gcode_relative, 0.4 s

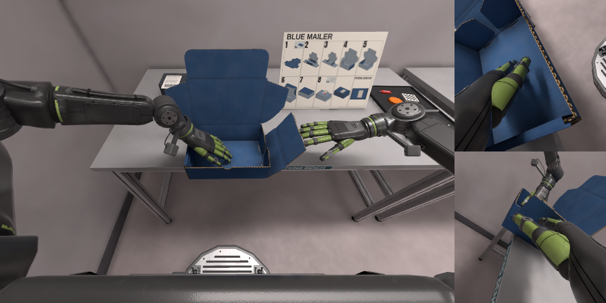R 425 -294 887, 1 41 -91, 2 91 41, 39, tips 72 86 87, 25 134 107, 4 145 110, -17 142 101, -40 122 86. L 427 93 833, -1 22 -98, -12 97 22, 30, tips 55 -104 74, 27 -144 97, 4 -154 102, -17 -144 98, -40 -122 85. Base. Head 0 52. Camera 95 -1 1314, 62 0 -79, 0 -100 0

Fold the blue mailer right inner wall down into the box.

T1 G91 G1 X0.2 Y0.4 Z0.4 A0.0 B0.0 C0.0 S96.0
T1 M100 (thumb) -57.1 -66.1 20.4
T1 M100 (index) -1.7 -17.0 9.5
T1 M100 (middle) 0.3 -29.7 9.5
T1 M100 (ring) 2.8 -25.3 13.4
T1 M100 (little) 9.0 -12.5 11.7
T2 G91 G1 X0.0 Y0.0 Z0.0 A0.0 B0.0 C0.0 S15.0
T2 M100 (middle) -0.7 -1.2 -0.5
